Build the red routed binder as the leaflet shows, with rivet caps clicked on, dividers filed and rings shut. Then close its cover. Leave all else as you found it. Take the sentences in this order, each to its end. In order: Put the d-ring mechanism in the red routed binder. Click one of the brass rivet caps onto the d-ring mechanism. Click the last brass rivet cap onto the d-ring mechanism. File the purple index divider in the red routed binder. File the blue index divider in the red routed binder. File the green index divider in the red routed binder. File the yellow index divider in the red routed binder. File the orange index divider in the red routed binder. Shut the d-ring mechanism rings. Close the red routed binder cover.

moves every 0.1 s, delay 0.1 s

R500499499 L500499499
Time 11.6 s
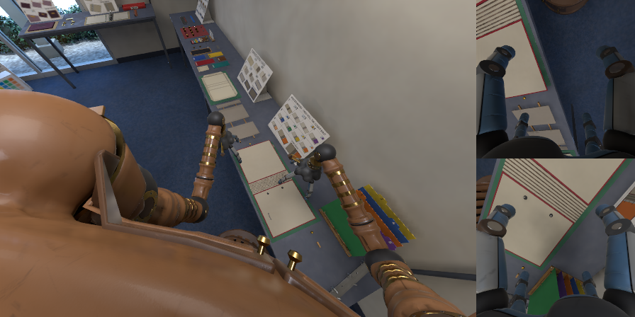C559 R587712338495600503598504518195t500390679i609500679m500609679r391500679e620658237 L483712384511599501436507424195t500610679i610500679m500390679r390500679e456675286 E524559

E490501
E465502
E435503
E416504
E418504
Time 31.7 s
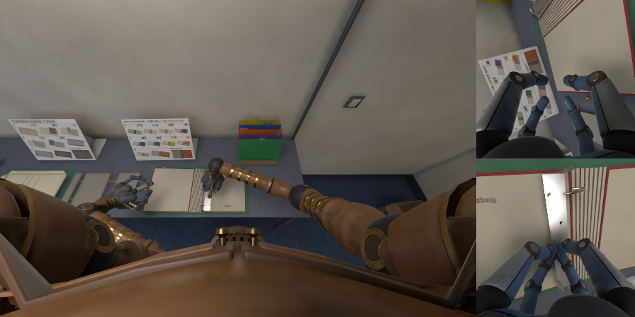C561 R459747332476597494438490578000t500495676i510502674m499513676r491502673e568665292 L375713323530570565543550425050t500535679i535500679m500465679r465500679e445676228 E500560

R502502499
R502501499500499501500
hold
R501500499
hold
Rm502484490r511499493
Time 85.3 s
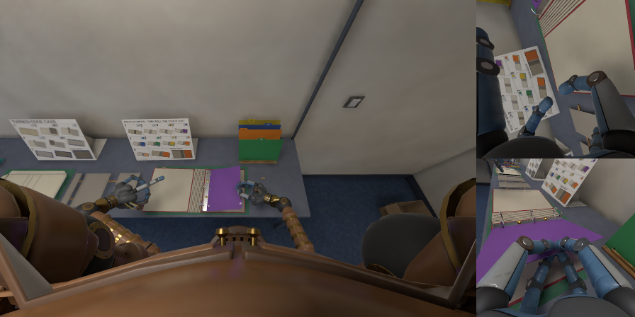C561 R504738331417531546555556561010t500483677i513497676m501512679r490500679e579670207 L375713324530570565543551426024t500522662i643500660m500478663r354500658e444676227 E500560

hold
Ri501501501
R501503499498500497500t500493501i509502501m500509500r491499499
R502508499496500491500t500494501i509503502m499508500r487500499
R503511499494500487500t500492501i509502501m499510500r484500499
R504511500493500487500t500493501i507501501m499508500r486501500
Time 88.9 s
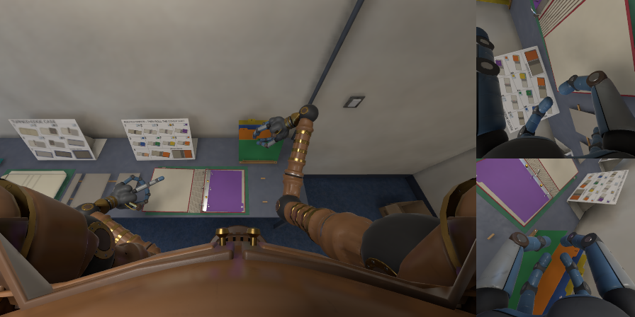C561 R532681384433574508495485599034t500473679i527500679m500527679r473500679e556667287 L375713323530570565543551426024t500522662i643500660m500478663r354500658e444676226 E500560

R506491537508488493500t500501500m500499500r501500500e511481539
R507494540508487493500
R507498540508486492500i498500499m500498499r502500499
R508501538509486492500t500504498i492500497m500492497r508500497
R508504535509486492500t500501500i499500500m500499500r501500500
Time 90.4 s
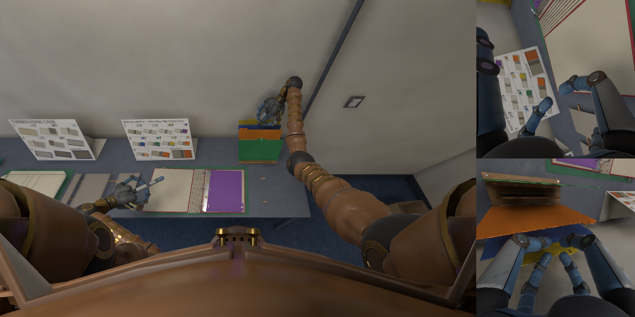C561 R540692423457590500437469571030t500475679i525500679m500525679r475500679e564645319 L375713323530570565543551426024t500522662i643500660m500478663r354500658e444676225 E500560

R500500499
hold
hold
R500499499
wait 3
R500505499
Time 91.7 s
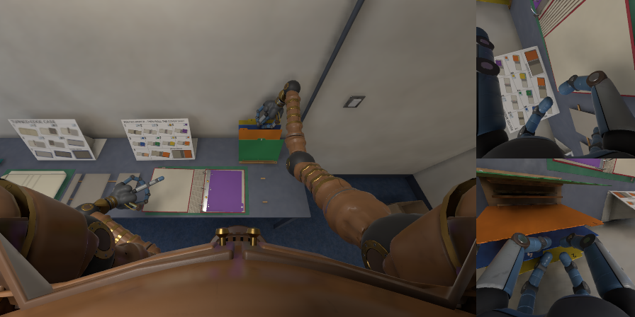C561 R539699423456590500437469571030t500475679i525500679m500525679r479500677e564645319 L375713323530570565543551426024t500522662i643500660m500478663r354500658e444676225 E500560

R500510498r495501502
R501509499r493501503
R501506500500499501500r491502504
R500504500t500504500i495500500m500495500r498502503
Rr499502503
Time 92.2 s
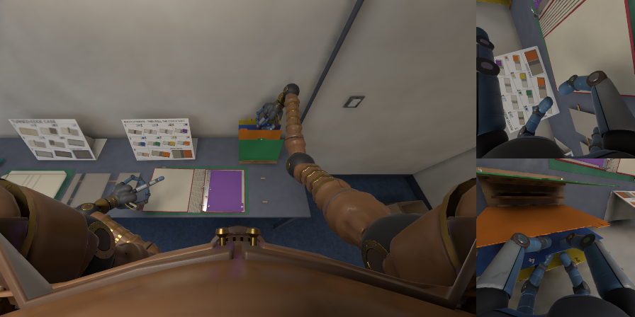C561 R539702423456590501437468571029t500476679i524500679m500524679r482498677e564646319 L375713323530570565543551426024t500522662i643500660m500478663r354500658e444676226 E500560

Rt500505500i495500500m500495500r500502502
Rt500505500i494500500m500494500r501502502
Rt500504500i495500500m500495500r502503502
Rt500505501i494500500m500494500r502503502
Rt500499500i494500499m500494499r504502500
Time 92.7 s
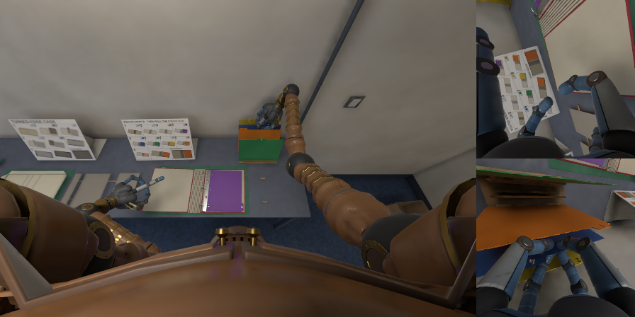C561 R539703423456590500437468571014t500482679i516500679m500516679r486499679e564646318 L375713323530570565543551426024t500522662i643500660m500478663r354500658e444676225 E500560

Rt500499500i494500500m500494500r505501500
Ri499500499m500494500r505500500
Rm500494500r505500500
Rt500502499i496501498m500497498r503500498
Rt500512493i480501489m499482488r517501488
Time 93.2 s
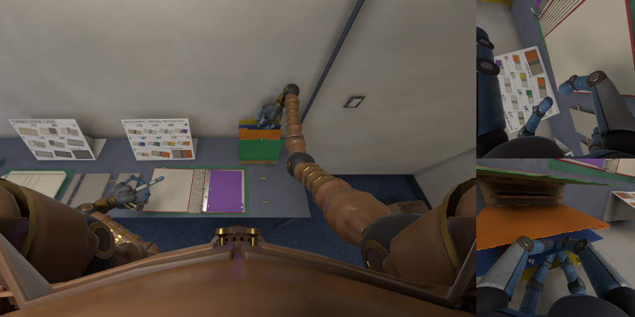C561 R539703423455589500436468570010t500481679i515499679m501511681r490499680e564645319 L375713323530570565543551426024t500522662i643500660m500478663r354500658e444676225 E500560

Rt500520488i469501480m499471478r528501479
Rt500519488i469501479m499470478r529501478
Rt500518489i469502478m500469477r531501477
Rt500515491i472502481m500472479r530502478
hold
Ri472503481
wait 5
Rt500516490i470504479m501469477r532502476
Rt500518488i467504475m501466473r535502472
Rt500521486i464504471m501463469r539502468
R501495498i462504469m500461467r540502466
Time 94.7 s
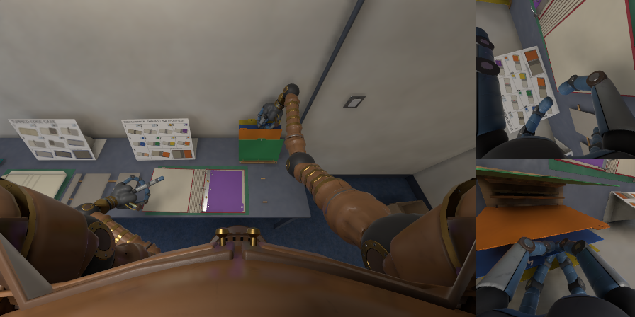C561 R539703423455589499436469570003t500487676i510498678m500509678r491499678e564645319 L375713323530570565543551426024t500522662i643500660m500478663r354500658e444676225 E500560

R502486496r539502467
R501479494t499517489i467504475m501467474r535502473
R499476494t499514491i471504479m501470478r531502476
R495473494500500503500t499517489i467504475m501467474r535502472
R487466495500500511500t499519487i464504471m501463469r538502468
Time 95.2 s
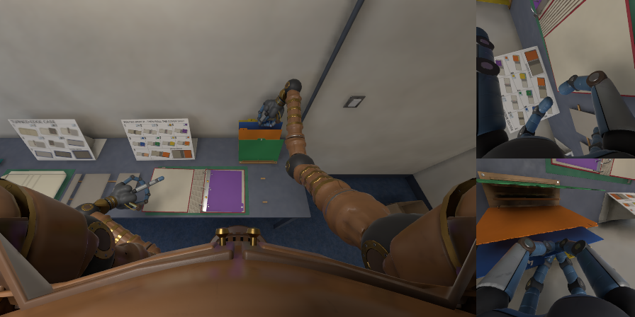C561 R538691421454589500437467570003t500487676i510498678m500509678r491499678e564647317 L375713323530570565543551426024t500522662i643500660m500478663r354500658e444676225 E500560

R480461496499500517500t499520486i462505469m501461467r540502465
R475461498499500521500t499520486r540502466
R471465498500499523500t499520486m501462468
R468472498500499524500t499520487
R465477498499500525500
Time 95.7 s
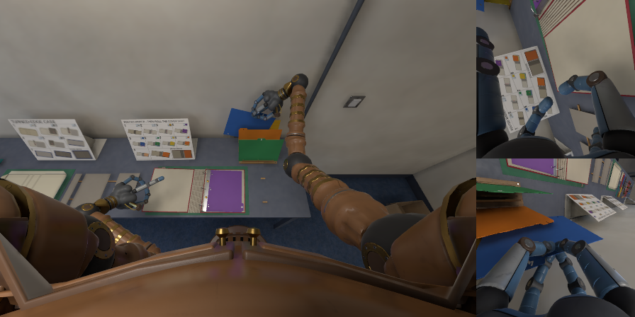C561 R522672420425566500453446570002t500487676i510499678m500509678r491499678e561646318 L375713323530570565543551426024t500522662i643500660m500478663r354500658e444676225 E500560

R462480499499500525500
R460483500500500525500t499519487r540502466
R458487499500500525500
R458491496499501524500t499519488
R461495492496503521500t499519488i463506470
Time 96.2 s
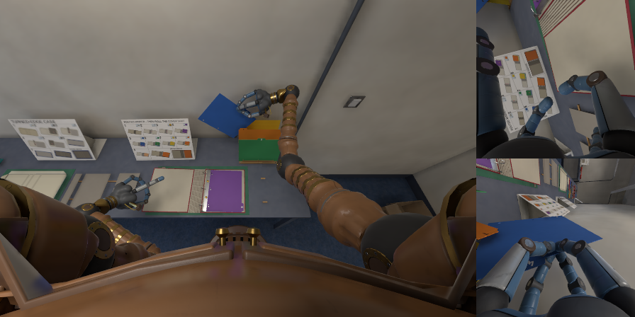C561 R499662420403526499481432571002t500488676i510499678m500509678r491499678e553647316 L375713323530570565543551426024t500522662i643500660m500478663r354500658e444676225 E500560

R466499485491506516500t499519488
R475502474485509510500t499518487r540502465
R484507463481510506500t499518487
R493513455479510504500t499518488
R499519452479510504500t499518488m501461467
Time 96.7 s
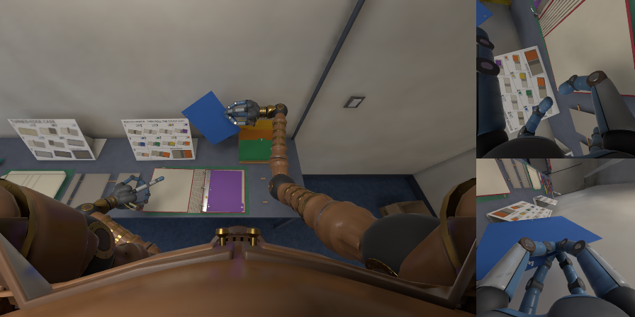C561 R487665405401511511504455589002t500488676i510499678m500509678r491499678e547663293 L375713323530570565543551426024t500522662i643500660m500478663r354500658e444676225 E500560

R504524452481510505500t498518488
R508526452482509505500t498517489r541502465
R509527452483508504500t498517489
R510527453484507504500t498517489i463507470
R510527455484507504500t498517489
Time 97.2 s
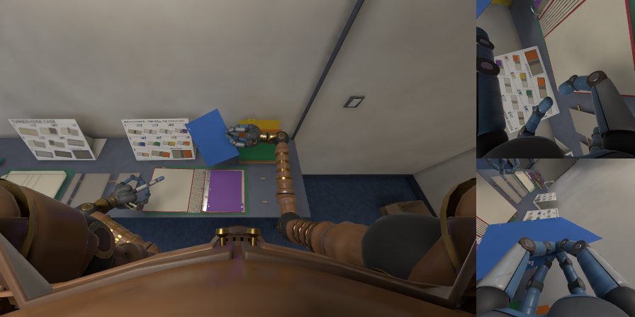C561 R490679380404512524523488597002t500488676i510499678m500509678r491499678e558675258 L375713323530570565543551426024t500522662i643500660m500478663r354500658e444676226 E500560

R510527456485507504500t498517489r541502464
R511529456485507504500t498517489
R513530457485507504500t498517489
R513530457485507503500t498517489e531494453
R513531458485507503500t498516490
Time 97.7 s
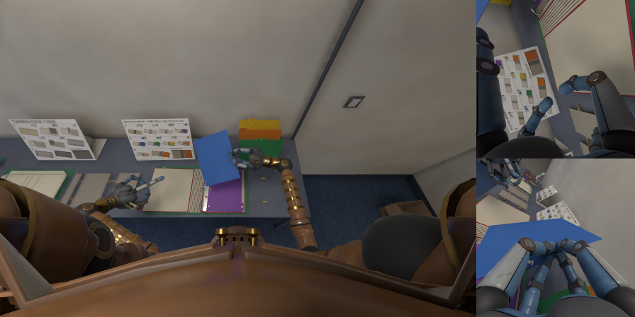C561 R496695357407515534537518591002t500488676i510499678m500509678r491499678e575675230 L375713324530570565543551426024t500522662i643500660m500478663r354500658e444676226 E500560

R512532459484508503500t498516490
R511534461484508503500t498516490i463508470
R509536462484508504500t498516490
R508538467483508504500t498516490
R508538474484507503500t498516490
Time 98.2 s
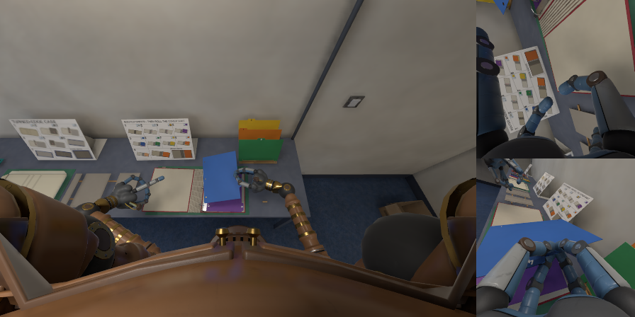C561 R501716337412522543548548574002t500487676i510499678m500509678r491499678e584670209 L375713324530570565543551426024t500522662i643500660m500478663r354500658e443676227 E500560

R506534482488505502500t498516490
R503525491494503501500t498516490
R500516496t498516490r542502463
Rt498516490m501461466
Rt498515490
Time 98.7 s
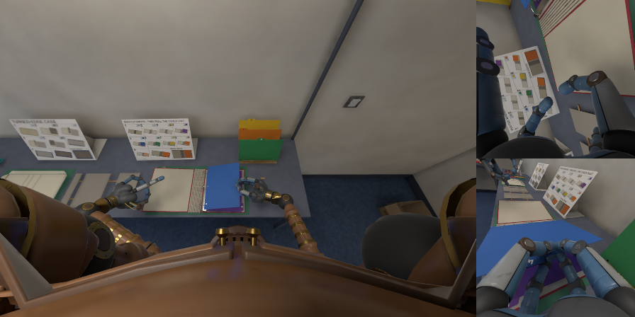C561 R502728332414525545551557565002t500487677i510499678m500509678r491499678e583669207 L375713324530570565543551426024t500522662i643500660m500478663r354500658e444676227 E500560

R501499499t498515490i463509470
Rt498515491
Rt498515491
Rt498515491e504500501
R501500499500500498500t498515491
R502501499500501496500t498515491
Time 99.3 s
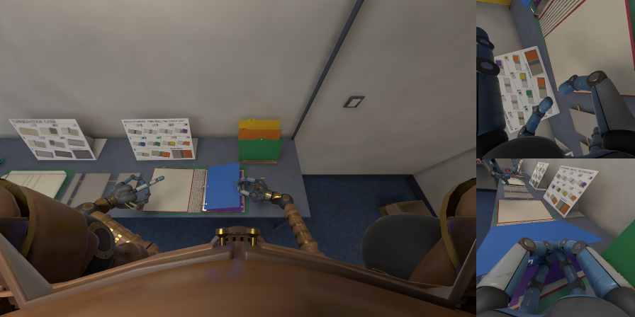C561 R502728332415527545551556565002t500487677i510499678m500509678r491499678e585669207 L375713324530570565543551426024t500522662i643500660m500478663r354500658e444676227 E500560

R503501498500501496500t498515491i463510470
R502501498500501496500t498515491
R502503499500501497500t497514491r542502462
R501505499t497514491
R500506499t497514491
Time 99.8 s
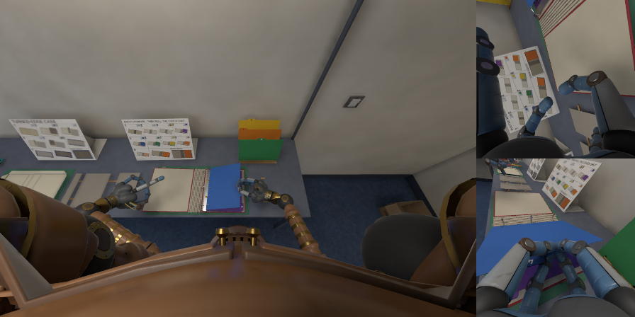C561 R503730332417532546556552564002t500487677i510499678m500509678r491500678e585668206 L375713324530570565543551426024t500522662i643500660m500478663r354500658e443676227 E500560

R500505499t497514491
R501506499500500502500t497514491
R502506499t497514491
R502508498500500502500t497514491
R502509498500500503500t497514491i463511470
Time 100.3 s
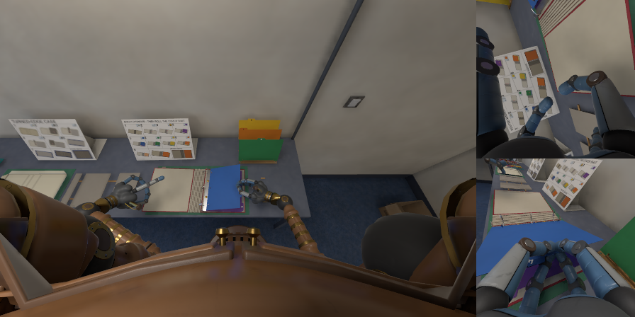C561 R504734332416530546555554564002t500488677i510499678m500509678r491500678e584669207 L375713324530570565543551426024t500522662i643500660m500478663r354500658e443676227 E500560

R502510499500500504500t497513492
R502509499500500503500t497513492
R501506499500500502500t497513492
Rt497513492
Rt497513492r543501461
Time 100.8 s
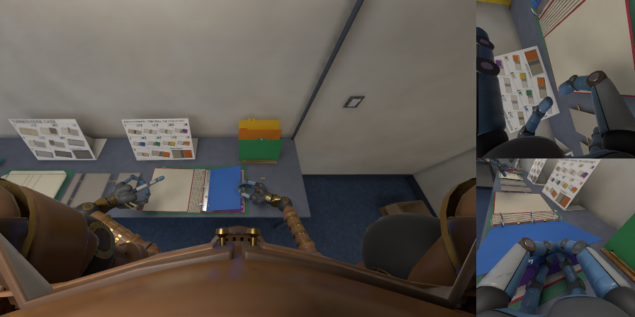C561 R504738331415526546552556564002t500487677i510499678m500509678r491500678e582670209 L375713324530570565543551426024t500522662i643500660m500478663r354500658e444676227 E500560

Rt497513492
Rt498511493i467509475m501465472r538501468
Rt499505497i486504491m501484490r518501489
Rt500499500i501500500m500501500r499500500
Rt500499500
Rt500499500i501501500m500501500r499500500
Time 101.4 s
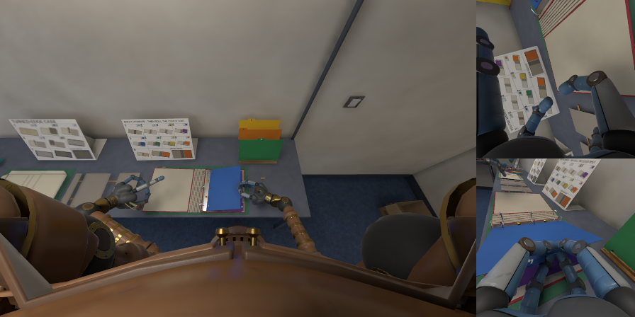C561 R504738331415526546552556564006t500486677i511498678m500511679r489500679e582670209 L375713324530570565543551426024t500522662i643500660m500478663r354500658e444676227 E500560

Rt500498499i502501499m500501499r499500499
hold
Rr499499499
Rt500499500i502501500m500501499r499499499
R502504499498500495500t500492501i510501501m500510500r488500499
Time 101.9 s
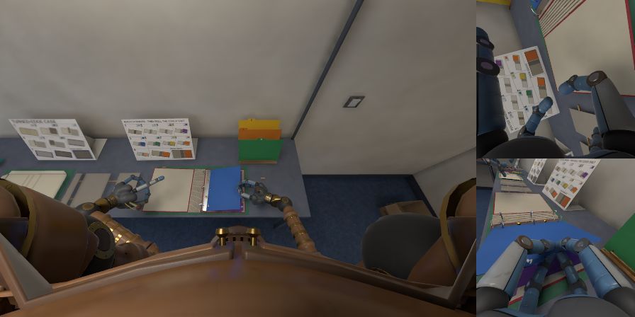C561 R504738331415526546552556564011t500483676i514499678m500513678r487500678e582670209 L375713324530570565543551426024t500522662i643500660m500478663r354500658e444676227 E500560

R503509499495500490500t500497502i505501501m500506500r491500500
R503511499494500487500t500492502i509501501m500510501r487500501
R504511500494500487500m501506501r495500502
R508507499496500491500t500490500i510500500m501512500r492500501e509498501
R512502497498500495500t500492500i509500500m501513499r493500500
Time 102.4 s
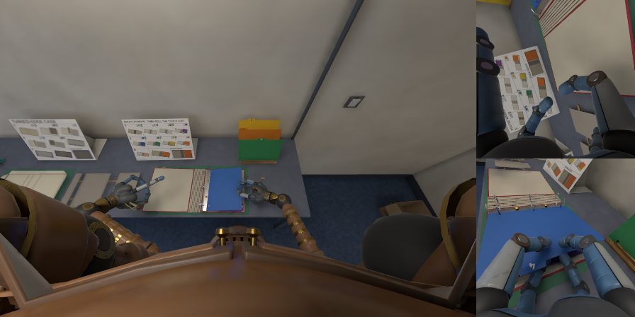C561 R507744331422547542563551559033t500473679i524500678m500526679r474500679e586669210 L375713324530570565543551426024t500522662i643500660m500478663r354500658e444676227 E500560

R514500495t500495500m500513499
R515499495m500504501r496500500
R516494494m500499501
R516488494m500496500
R515482495i501500500m500497500
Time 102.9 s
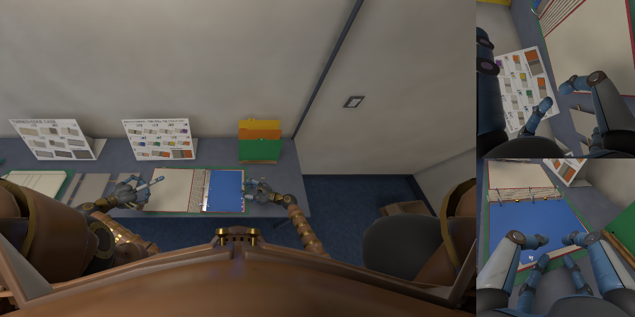C561 R515742329423549542564550559046t500468679i531500679m500534679r468500679e589667206 L375713324530570565543551426024t500522662i643500660m500478663r354500658e443676227 E500560

R514477496r501500500
R511475501503496497500t500502499i497500499m500497499r503500499
R507475508507491494500t500501500i500500501m500499500r501500500
R505476513509487493500t500503499i496500498m500495498r504500498e508503516
R506476515509487492500t500499501i500500501m500500501r500500501
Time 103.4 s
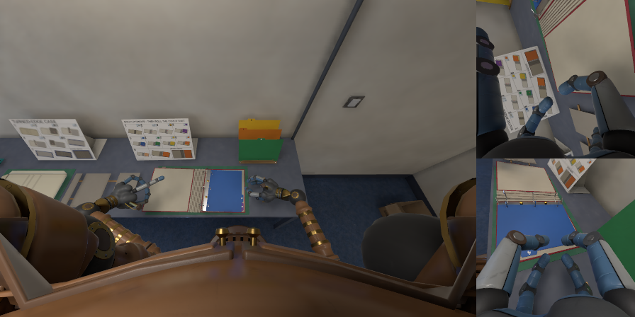C560 R520729331423551537560539570042t500470678i530500679m500531678r470500678e593666206 L375713324530570565543551426024t500522662i643500660m500478663r354500658e443676227 E500560

R506475517509487492500t500502499i495500498m500496498r504500498
R506474518510487492500t500499501i501500501m500501501r499500501
R505475519510487492500t500503499i497500499m500496499r504500499
R505476520509488492500t500499501i501500501m500502501r498500501
R505475522509488492500t500502499i498500499m500498499r502500499
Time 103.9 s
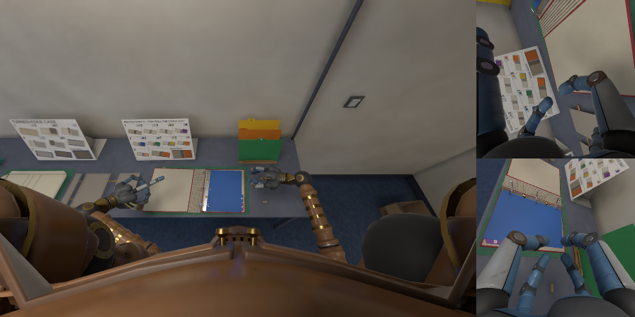C561 R524715341423558528544516588037t500471678i528500678m500528678r472500678e591670219 L375713324530570565543551426024t500522662i643500660m500478663r354500658e443676227 E500560

R506475522509487492500t500506497i491500496m500492496r508500496
R507475522509487492500t500501500i500501500m499500500r500500501
R507476523509488492500t500504499i494500498m500494498r506500498
R507476525509488491500t500496502i505500502m500505502r495500502
R507476525509487491500t500504498i494500498m500494498r506500497
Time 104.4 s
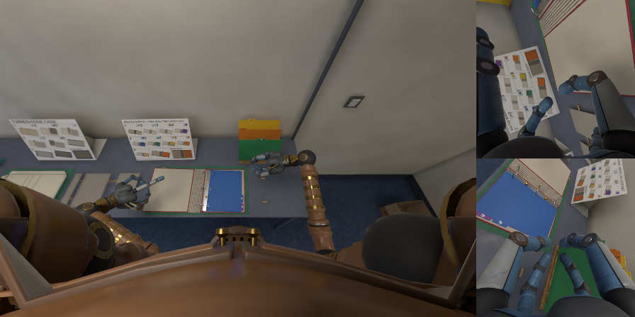C561 R528702354427565521522494597030t500474677i523500676m500524676r476500677e579675237 L375713324530570565543551426024t500522662i643500660m500478663r354500658e443676226 E500560

R506477524508488492500t500498502i504500503m500504503r496500503
R504480521507489492500t500502500i498500500m500498500r503500500
R504482521508489492500t500507497i490500495m500490495r511500495
R505481524508488492500t500499501i503500501m500502501r498500501
R506481523507489492500t500498501i503500501m500503501r498500501
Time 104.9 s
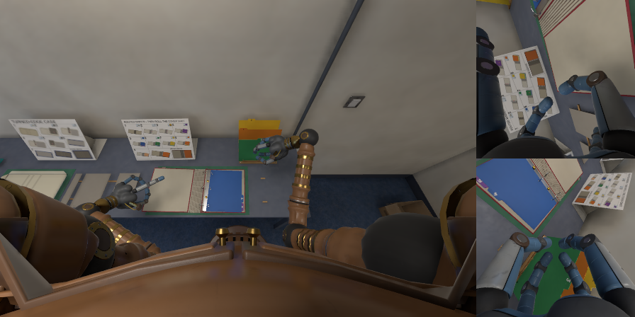C561 R531691367432572515497477597021t500478676i518500675m500519675r482500675e554675261 L375713323530570565543551426024t500522662i643500660m500478663r354500658e444676226 E500560

R505485518506492493500t500495503i508500504m500507504r492500504
R505490513505494494500e492494522
R505491511504494495500e503496517
R505491510504494496500t500501500e510497516
R504491512505494496500e512497515
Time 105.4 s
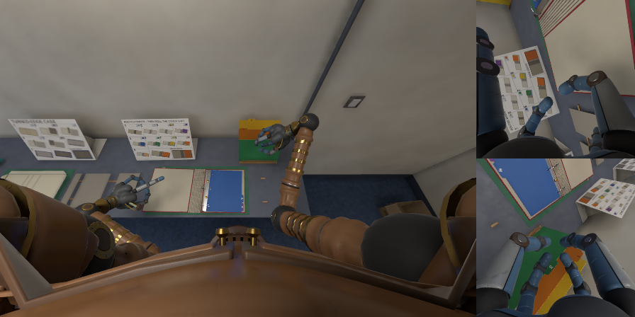C561 R533685375438577513481469593033t500474679i526500678m500526679r474500678e550671274 L375713323530570565543551426024t500522662i643500660m500478663r354500658e444676226 E500560

R504493513505494495500e513497515
R505493512505493495500e514496515
R506494514505491495500t500502499i498500499m500498499r502500499e514495517
R506495518507489493500t500505498i493500497m500493497r507500497e513492520
R507498519508488492500t500501499i498500499m500498499r502500499e510492521
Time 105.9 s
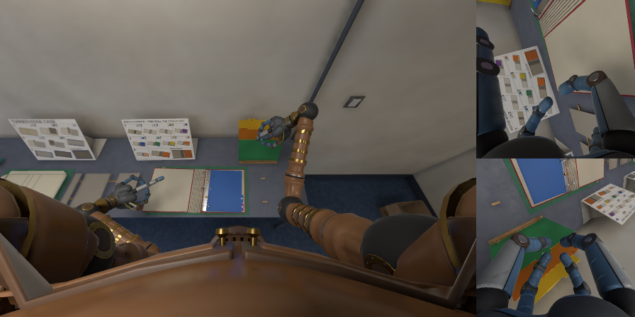C561 R536682384445583511462463585029t500476678i524500678m500525678r476500678e557669283 L375713323530570565543551426024t500522662i643500660m500478663r354500658e444676226 E500560

R508503519507487491500t500504499i495500498m500494498r506500498e505492520
R507510517506487491500t500497501i503500502m500503502r497500502
R505515514506487492500i503500502
R503518508504490494500
R502518503502496497500t500499501
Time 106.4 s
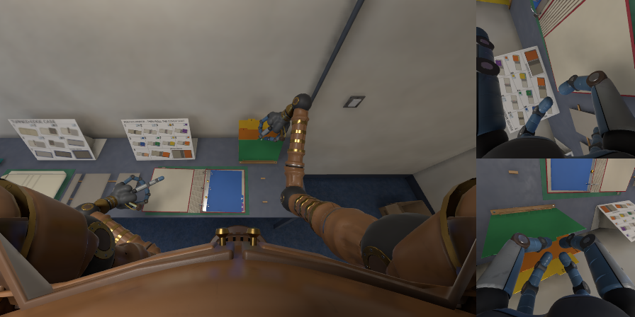C561 R539689392455589508438463569030t500475678i524500678m500524678r476500678e559665291 L375713323530570565543551426024t500522662i643500660m500478663r354500658e444676225 E500560

R501513500
R501506498
hold
hold
hold
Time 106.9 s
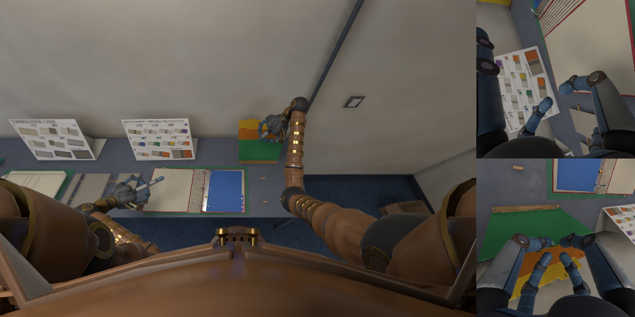C561 R540693393456589508437463569030t500475679i525500679m500525679r475500679e560666289 L375713323530570565543551426024t500522662i643500660m500478663r354500658e444676226 E500560

hold
R501499499
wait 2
R500506499500499500500
R500513499
R500515498500499500500
R500514498
R500512496
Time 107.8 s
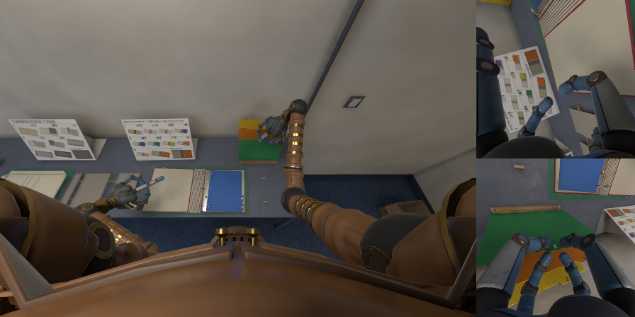C561 R539698393456589507436463568030t500475679i525500679m500525679r475500679e560666288 L375713323530570565543551426024t500522662i643500660m500478663r354500658e444676226 E500560

R501509494
R500507493
R500505492
R500503489
R501500487
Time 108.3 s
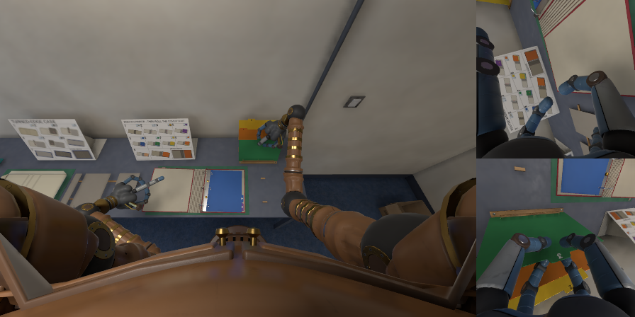C561 R539703390456589508436463568030t500475679i525500679m500525679r475500679e560668284 L375713323530570565543551426024t500522662i643500660m500478663r354500658e444676226 E500560

R501499491
R501499496
R501500498500499500500
Rt500503500i498500500m500498500r502500500
Rt500505500i496500500m500495500r504500500
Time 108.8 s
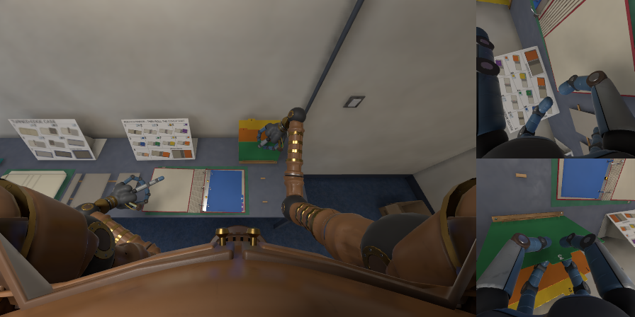C561 R539703387456589507436463567030t500475679i525500679m500525679r475500679e560669282 L375713323530570565543551426024t500522662i643500660m500478663r354500658e444676226 E500560

Rt500505500
Rt500505500i495500500m500495500r505500500
Rt500505500i495500500m500495500r505500500
Rt500505500i495500500m500495500r505500500
Rt500505500i495500500m500495500r505500500
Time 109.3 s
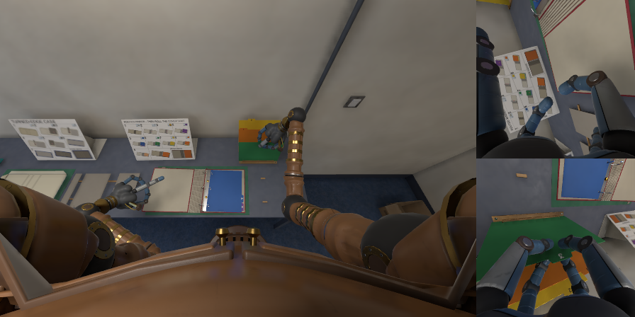C561 R539703387456589507436463567016t500483679i519500679m500519679r481500679e560669282 L375713323530570565543551426024t500522662i643500660m500478663r354500658e444676226 E500560

Rt500505500i495500500m500494500r505500500
Rt500506500i495500500m500494500r505500500
Rt500501500i495500500m500499500r506500500
Rt500500499i494500500m500500499r501500500
Ri494500499
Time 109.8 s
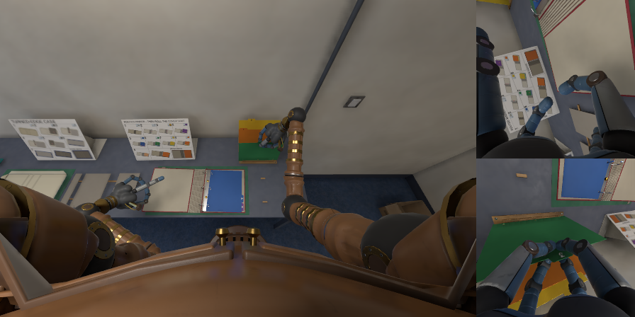C561 R539703387456589507436463567008t500487680i513500680m500514680r487500680e560669282 L375713323530570565543551426024t500522662i643500660m500478663r354500658e444676226 E500560

Rt500508496i492500495m500490495r510500495
Rt500519490i477500484m501474485r526500484
Rt500528482i464500471m501462472r538500471
R501497499t500529480i461499467m501460469r540500468
R501489497m501461469r539499468
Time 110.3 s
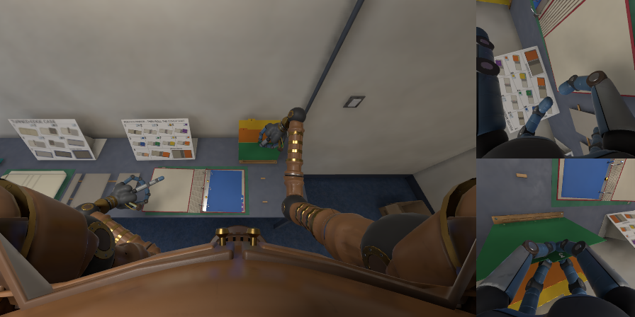C561 R539703387456589507436463567002t500490678i510501678m499511678r489501679e560669282 L375713323530570565543551426024t500522662i643500660m500478663r354500658e444676226 E500560

R500479494t500527480i462499468
R499475492i463499469
R498475491500500502500
R498473488501499510500
R497472483501498518500
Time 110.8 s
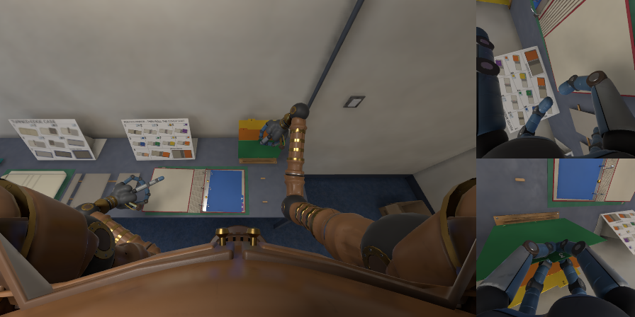C561 R538691383453588508437461567001t500491678i510501678m499511678r490501679e560669281 L375713323530570565543551426024t500522662i643500660m500478663r354500658e444676226 E500560

R496475480500498523500
R494480479498498524500 L501499499
R493486479496498525500
R492492480494498525500
R491495481493499524500i464498470
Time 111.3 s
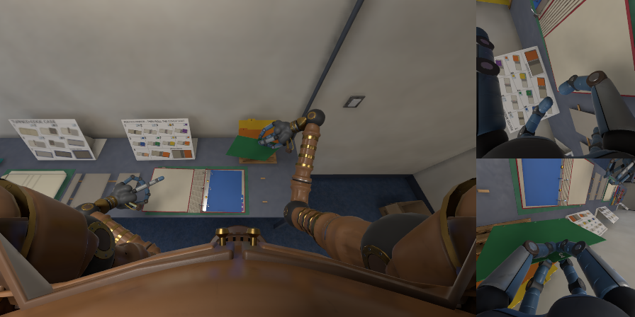C561 R533680373421562504456440567001t500491678i510501678m499511678r490501678e563672275 L375713323530570565543551426024t500522662i643500660m500478663r354500658e443676226 E500560

R490498480492501522500
R489500478488506517500
R488503477483510511500
R487506476481512508500
R487510477481512508500
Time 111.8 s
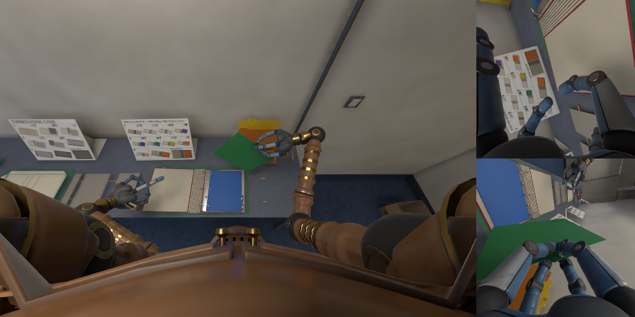C561 R526679362407536503483448584001t500491678i510500678m499511678r490501678e563675258 L375713323530570565543551426024t500522662i643500660m500478663r354500658e443676226 E500560

R487514478481512508500
R486517479481512508500
R486520478481513508500
R485523478481513507500
R485525477482512507500
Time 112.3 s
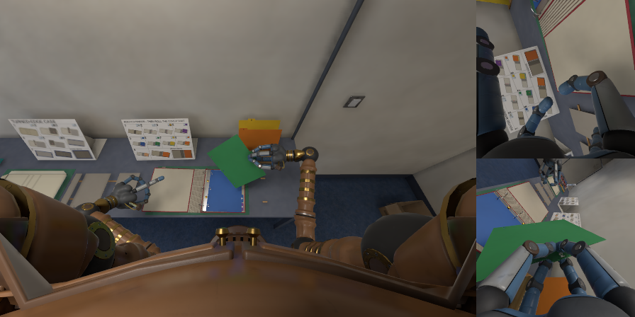C561 R518688350405526515510482598001t500491678i510500678m499511678r490501678e566677235 L375713323530570565543551426024t500522662i643500660m500478663r354500658e444676226 E500560

R485527477482512507500
R486528478481513507500
R486529479481514506500t501527480i464498471m502462469
R487531480482514506500
R487531480482513506500
